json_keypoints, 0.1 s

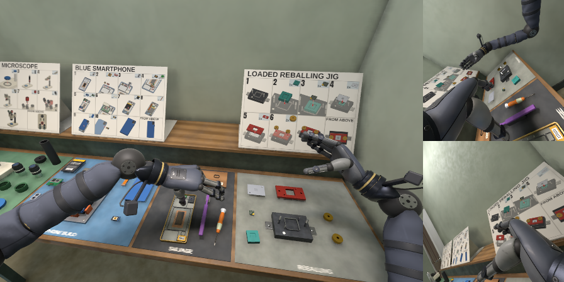R 589 -198 1007, 13 99 -6, 90 -10 42, 96, tips 15 -12 123, 21 106 124, 4 106 125, -13 107 122, -28 104 102. L 484 88 889, 24 -32 -92, -7 94 -34, 96, tips 15 12 123, 23 -106 124, 6 -106 125, -10 -40 66, -21 -39 60. Base. Camera 138 12 1325, 82 11 -56, 14 -99 0
{"right": {"points": [573.4, -316.9, 1014.4, 536.9, -192.6, 983.1, 641.7, -203.7, 1031.5], "thumb": [15.0, -12.0, 123.1], "index": [21.1, 105.6, 124.2], "middle": [3.9, 106.2, 125.3], "ring": [-12.5, 106.7, 121.6], "little": [-28.1, 104.4, 102.2]}, "left": {"points": [455.6, 126.5, 999.1, 479.6, 142.6, 869.0, 488.1, 34.0, 908.8], "thumb": [15.1, 12.3, 123.0], "index": [23.3, -105.6, 124.3], "middle": [5.9, -106.1, 125.3], "ring": [-9.7, -40.0, 65.9], "little": [-21.0, -39.3, 59.5]}, "base": [0.0, 0.0, 0.000]}

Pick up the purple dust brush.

{"right": {"points": [573.4, -316.9, 1014.9, 536.9, -192.6, 983.4, 641.7, -203.7, 1031.9]}, "left": {"points": [454.6, 131.3, 993.5, 482.5, 152.1, 864.9, 484.5, 41.4, 899.7], "thumb": [15.0, 11.9, 123.1], "index": [23.1, -105.6, 124.3], "ring": [-9.7, -40.0, 65.6], "little": [-20.8, -39.3, 59.5]}, "base": [0.1, 0.0, 0.000]}
